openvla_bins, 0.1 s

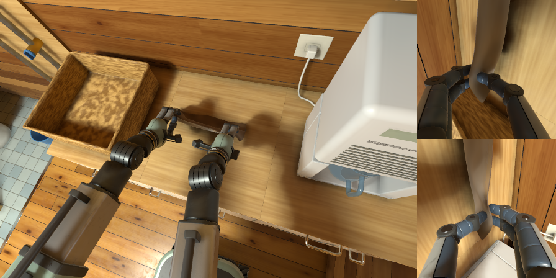R 74 -15 675, 33 -41 85, 10 -88 -46, 1, tips 0 -7 142, 12 10 146, -12 12 147. L -115 -62 724, 33 -41 85, -10 88 46, 1, tips 0 -7 141, 12 -26 146, -12 -25 145. Camera 705, -15 -36 -92

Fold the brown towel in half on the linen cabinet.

127 138 130 130 128 128 1 128 128 128 128 128 128 128 128 128 126 139 130 130 128 127 0 128 128 128 128 128 128 128 128 128
